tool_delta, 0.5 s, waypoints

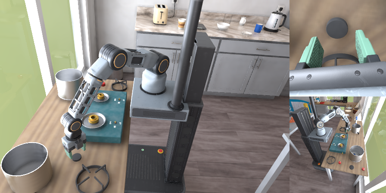R -273 838 706, 0 100 0, 68 0 74, 62. Base. Camera 892, 4 57 82, 100 -8 0

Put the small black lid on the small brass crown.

R502500541
